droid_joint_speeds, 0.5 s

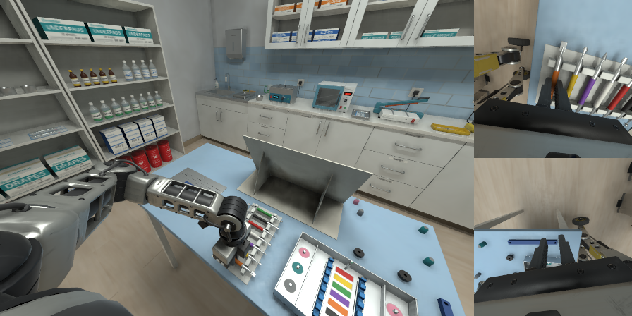R joints 103 98 -109 122 -95 85 109, 300 -420 150, 0 0 -100, -100 -9 0, 22. L joints 59 47 -90 121 -120 82 -21, 319 155 23, 0 0 -100, 99 -14 0, 9. Torso joints 481. Base. Camera 119 41 533, 74 38 -55, 46 -89 0

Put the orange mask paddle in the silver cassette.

[0.00, 0.00, 0.00, 0.00, 0.00, 0.00, 0.00, 0.80, 0.17, -0.14, 0.14, 0.11, 0.23, 0.25, 0.14, 0.94, 0.000, 0.000, 0.000, 0.000]
